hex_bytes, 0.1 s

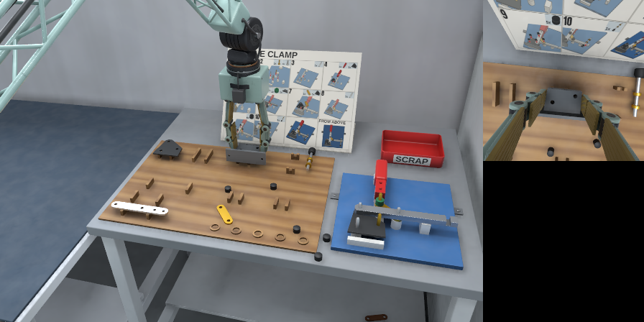R -21 691 1116, 0 100 0, 95 0 -31, 77. Base. Camera 744, -3 55 83, 100 6 0

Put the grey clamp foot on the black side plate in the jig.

7C984D7988008008009D4800800800
